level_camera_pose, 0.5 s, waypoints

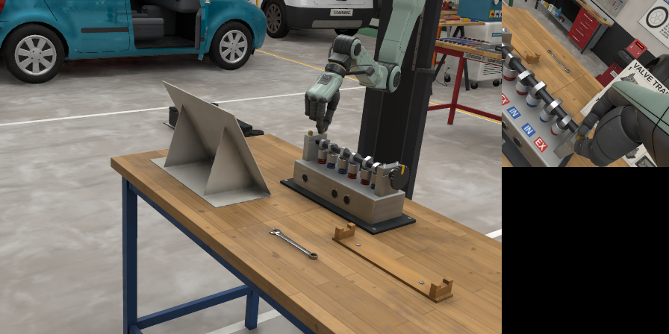R 251 505 1742, 0 100 -1, -64 -1 -76, 0, tips 19 42 148, 23 67 150, 8 54 76, -14 52 68. Base. Camera 1549, 2 35 94, 100 -7 0
R563626685500600499436499424000t500500500i500500500m500500500r500500500 B500500500

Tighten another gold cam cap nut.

R563626685500600499406499466000t506522492i502479491m500499500
